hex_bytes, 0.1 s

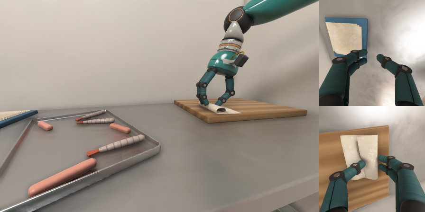R 163 68 385, -25 97 -4, -96 -25 -13, 29, tips 0 -24 145, 12 22 146, -12 22 146. L -430 22 188, -8 97 23, 29 24 -93, 21, tips 0 20 145, 12 -18 147, -12 -18 147. Base. Head -18 12. Camera 961, 0 21 98, 100 0 0

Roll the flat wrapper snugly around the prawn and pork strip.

7FE80680D84E7ED7FDB728007EF800800800800800800800800800800800800800D57800800800800800800800800800800800800800800
